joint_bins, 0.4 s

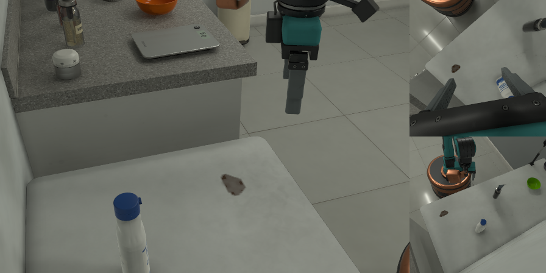R joints 10 4 79 0 97 13, 682 -112 1114, 0 0 -100, 40 92 0, 93. Camera 986 424 1459, -24 -77 -59, -95 30 0

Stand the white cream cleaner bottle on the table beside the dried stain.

125 153 103 128 129 189 199
